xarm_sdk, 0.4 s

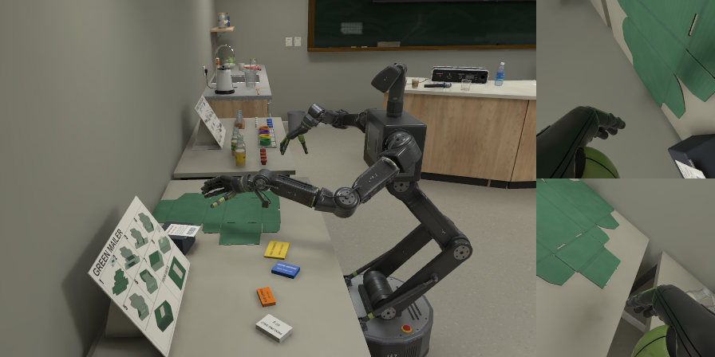R 406 -278 955, 0 0 -100, 100 0 0, 96, tips 15 -12 123, 21 106 124, 4 106 125, -13 107 122, -28 104 102. L 765 267 959, 88 33 -36, -33 94 6, 96, tips 15 12 123, 21 -106 124, 4 -106 125, -13 -107 122, -28 -104 102. Base. Camera 579 1665 1610, -2 -93 -38, -100 3 -1
right.set_servo_cartesian([405.5, -278.4, 954.9, -179.9, -0.1, 90.0])
right.set_gripper_position(850)
right.move_thumb(15.0, -11.9, 123.1)
right.move_index(21.1, 105.6, 124.2)
right.move_middle(3.9, 106.2, 125.3)
right.move_ring(-12.5, 106.7, 121.6)
right.move_little(-28.2, 104.4, 102.2)
left.set_servo_cartesian([765.4, 266.6, 959.1, 171.0, 68.8, -169.1])
left.set_gripper_position(850)
left.move_thumb(15.1, 12.0, 123.1)
left.move_index(21.1, -105.7, 124.2)
left.move_middle(4.0, -106.2, 125.3)
left.move_ring(-12.5, -106.9, 121.5)
left.move_little(-28.1, -104.4, 102.2)
base.move(0.0, 0.0, 0.0)

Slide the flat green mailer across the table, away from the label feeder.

right.set_servo_cartesian([405.6, -278.6, 954.8, -179.9, -0.1, 90.0])
left.set_servo_cartesian([742.4, 253.0, 929.7, 195.7, 47.6, -148.0])
left.move_thumb(15.0, 12.0, 123.1)
base.move(0.1, 0.2, 0.0)
